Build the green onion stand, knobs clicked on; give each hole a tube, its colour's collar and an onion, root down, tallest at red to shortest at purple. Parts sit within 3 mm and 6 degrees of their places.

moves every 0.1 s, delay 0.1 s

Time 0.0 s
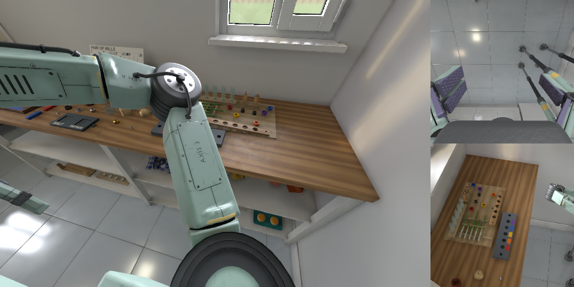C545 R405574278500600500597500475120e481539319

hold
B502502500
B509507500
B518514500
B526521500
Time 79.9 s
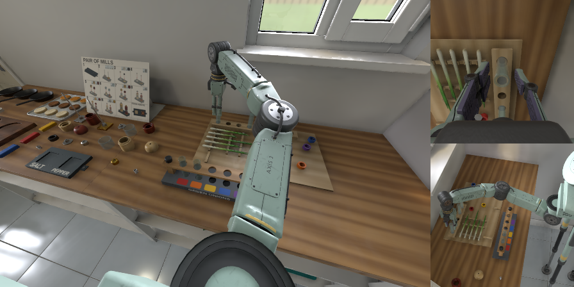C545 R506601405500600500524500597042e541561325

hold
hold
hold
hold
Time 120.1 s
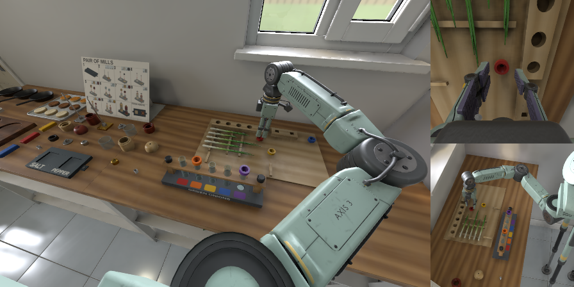C545 R555612376500600500524500597044e583565291

R501520500
R500510500
R500503500
hold
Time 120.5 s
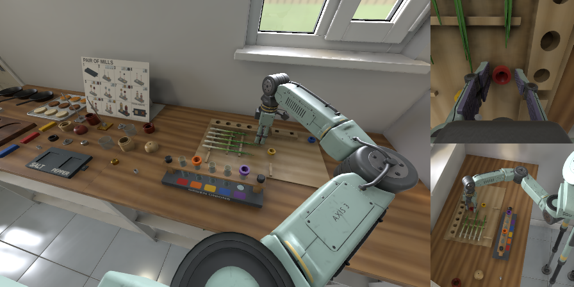C545 R555619376500600500524500597044e583568290

R500500500500500500482
hold
hold
hold
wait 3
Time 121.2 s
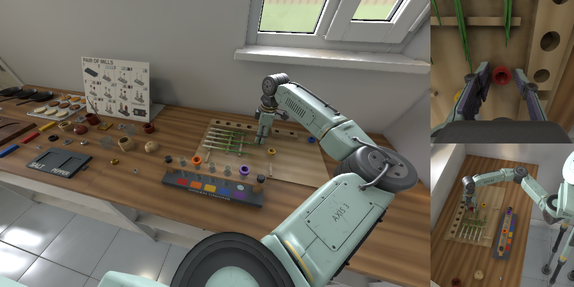C545 R555619376500600500524500597040e583568290

hold
hold
hold
R500500500500500500495
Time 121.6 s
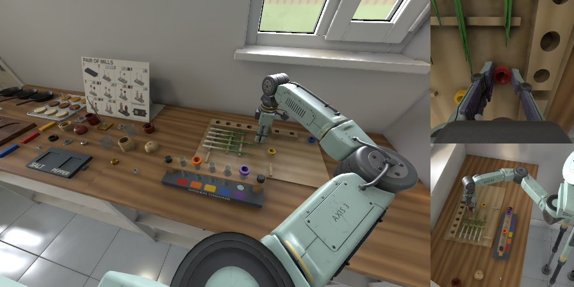C545 R555619376500600500524500597030e583568290

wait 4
R500485500e498489500
R497470498e497482499
R484466489e498481497
R469473480e500485494
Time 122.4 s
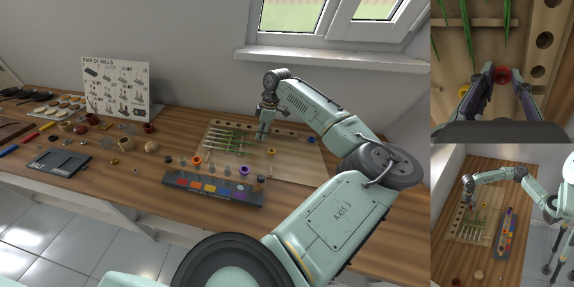C545 R554611375500600500524500597030e582562290

R461479476e500487494
R457482473e499488496
R457484473e497488499
R457485474e496488500
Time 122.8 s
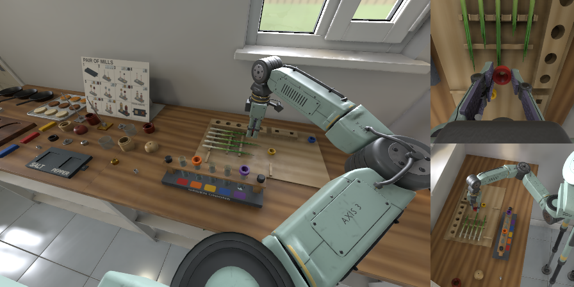C545 R537602364501600501524499597030e582557287

R457485474e495488502
R456485473e494488503
R456485472e492486505
R457486473e490486507
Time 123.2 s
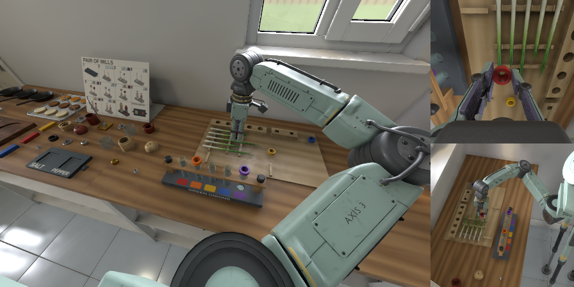C545 R521596354501600501524499597030e580553288

R456485473e488486509
R456486473e486485510
R457486474e484483510
R456486473e481482512
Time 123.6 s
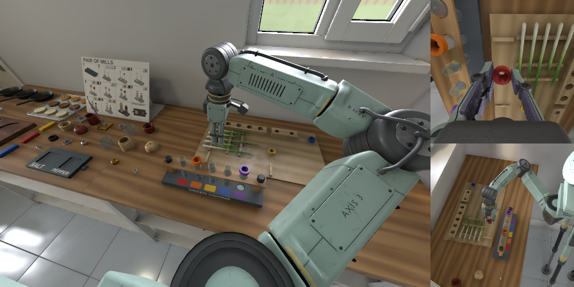C545 R501589341500600500524499597030e573544292

R457488473e481492518
R456489473e479499524
R458494475
R462497477e477497521
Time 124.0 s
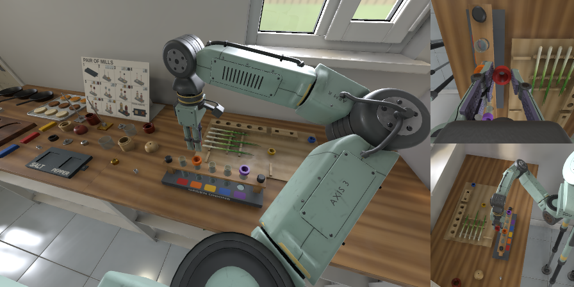C545 R482584330500600501524499597030e564540300

R477499486e486501514
R492500495
hold
hold
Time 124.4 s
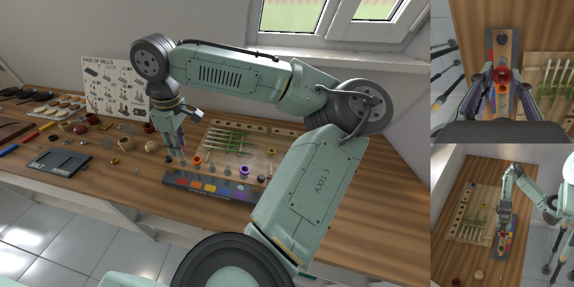C545 R474584325500600500524500597030e560541304

R500512501
R500524501
R500524501
R500517500
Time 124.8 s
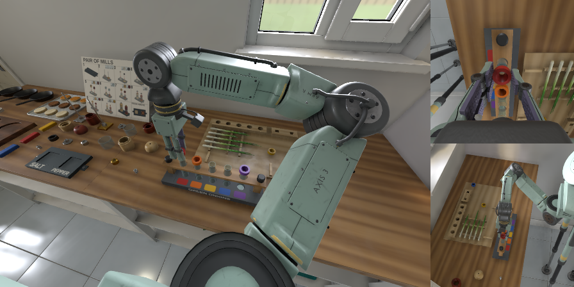C545 R474590325500600500524500597030e561544305

R500509500
hold
hold
hold
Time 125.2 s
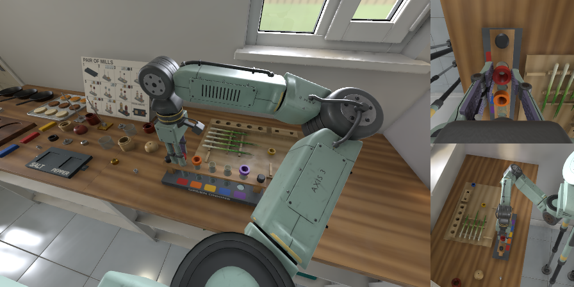C545 R474593325500600500524500597030e562545306

R500500500500500500511
hold
hold
hold
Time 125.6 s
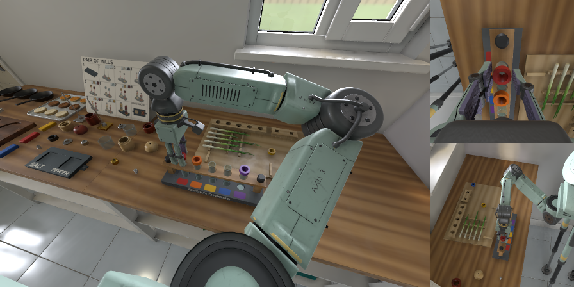C545 R474593325500600500524500597041e562545306

hold
hold
R500494500500500500503
R500482500e498490496
R510476503
